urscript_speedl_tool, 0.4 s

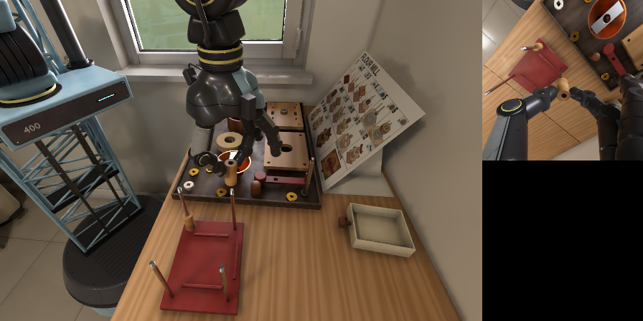R -31 287 325, -1 100 0, 78 0 63, 17, tips 0 -20 175, 30 101 174, 0 20 178, -30 94 176. Camera 1364, -2 66 75, 100 3 0

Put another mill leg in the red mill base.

speedl(in_tool([-0.016, -0.010, 0.006, 0.00, 0.00, 0.00]), a=5)
rq_move(251)
set_thumb([0.000, 0.000, 0.000])
set_index([0.000, 0.000, 0.000])
set_middle([0.000, 0.000, 0.000])
set_ring([0.000, 0.000, 0.000])
